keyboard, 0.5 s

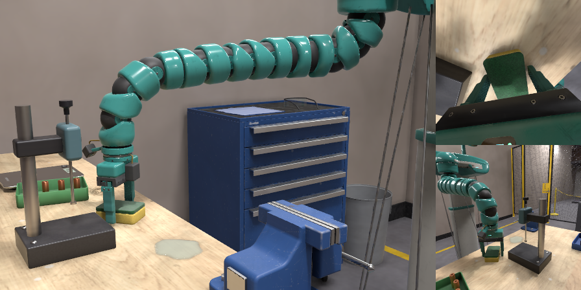R -223 354 1003, 0 100 0, 28 0 96, 80. Camera 371, 0 20 98, 100 1 0

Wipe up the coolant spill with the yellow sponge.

> x24
